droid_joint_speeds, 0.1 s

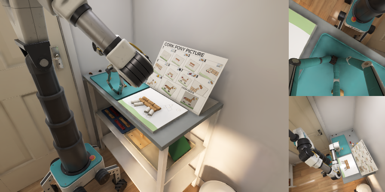R joints 26 42 -74 128 37 -93 -6, 327 -112 15, 0 0 -100, 13 99 0, 7, tips 0 -22 198, 5 1 199, -3 1 199. Torso joints 545. Base. Camera -180 -805 532, 61 57 -55, 68 -73 0

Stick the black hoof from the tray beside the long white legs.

[0.05, 0.04, 0.05, 0.15, 0.09, -0.12, 0.04, 0.94, 0.000, -0.020, 0.007, 0.021, 0.013, 0.012, -0.020, 0.014, 0.012, 0.000, 0.000, 0.000, 0.00]
